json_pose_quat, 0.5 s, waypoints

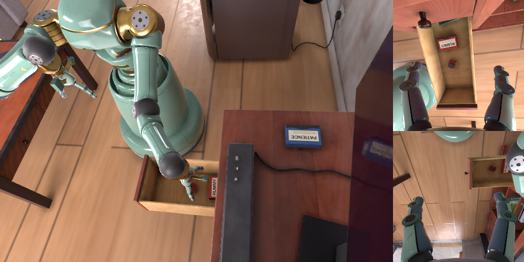R 358 8 789, 0 0 -100, 0 100 0, 83, tips 0 -50 96, 0 49 97. L 515 343 557, -8 23 -97, 97 -19 -13, 83, tips 0 50 96, 0 -49 97. Camera 775 493 1337, -49 -19 -85, -13 98 -15
{"right": {"position": [0.358, 0.008, 0.789], "rotation": [0.002, 0.001, -1.000, 0.001], "gripper": 0.083, "thumb": [0.000, -0.050, 0.096], "index": [0.000, 0.049, 0.097]}, "left": {"position": [0.515, 0.343, 0.557], "rotation": [0.114, -0.770, -0.626, -0.040], "gripper": 0.083, "thumb": [0.000, 0.050, 0.096], "index": [0.000, -0.049, 0.097]}}

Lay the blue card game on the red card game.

{"left": {"position": [0.439, 0.418, 0.685], "rotation": [0.118, -0.728, -0.673, -0.048]}}
